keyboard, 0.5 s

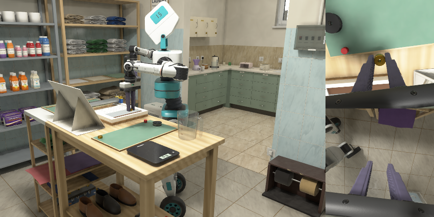R -248 395 2377, 0 100 0, -69 0 72, 34. L -192 450 1628, 0 100 -1, -67 -1 -74, 25. Base. Camera 572, 0 26 96, 100 -1 0

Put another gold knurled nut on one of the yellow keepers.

L> a36 r17 w108 q21 x10
